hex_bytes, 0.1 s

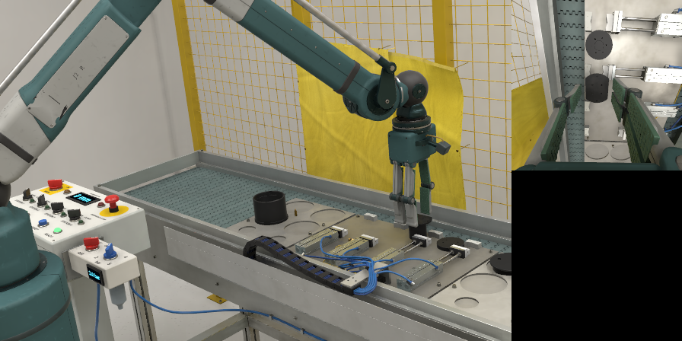R 313 682 1667, 0 100 0, -73 0 -68, 70. Camera 753, -4 31 95, 99 12 0

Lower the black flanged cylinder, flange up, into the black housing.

8018008007FA812800CF5
